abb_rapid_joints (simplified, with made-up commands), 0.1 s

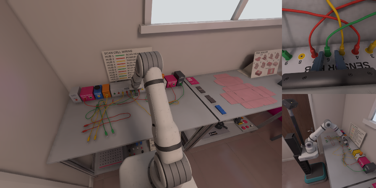R joints -3 44 98 -6 10 8, 730 30 60, 48 1 -88, 0 100 0, 28. Torso joints 572. Base. Camera 4 132 727, 70 -16 -70, -22 -97 0
MoveAbsJ [-2.9,43.9,97.7,-6.1,9.9,8.5], v10, fine, tool0;
g_MoveTo 27.9;
Set_torso [571.8];
Set_base [0.0,0.0,0.0];

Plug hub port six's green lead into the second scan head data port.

MoveAbsJ [-6.6,40.8,98.3,-12.3,14.0,17.6], v300, fine, tool0;
